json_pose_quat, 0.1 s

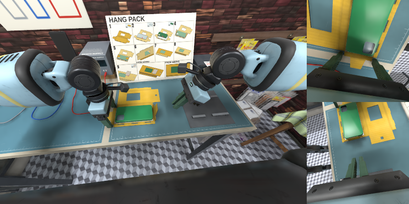R 445 -125 53, 1 50 -87, 100 -2 0, 9. L 449 144 12, 0 0 -100, -100 2 0, 89. Base. Head -6 52. Camera 208 -8 385, 61 -7 -79, -11 -99 0
{"right": {"position": [0.445, -0.125, 0.053], "rotation": [0.180, -0.690, -0.676, -0.185], "gripper": 0.009}, "left": {"position": [0.449, 0.144, 0.012], "rotation": [0.001, -0.701, 0.713, 0.001], "gripper": 0.089}, "base": [0.000, 0.000, 0.000], "head": [-0.106, 0.906]}

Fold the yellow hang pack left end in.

{"right": {"gripper": 0.010}, "left": {"position": [0.449, 0.144, 0.011], "rotation": [0.002, -0.701, 0.713, 0.001], "gripper": 0.086}}
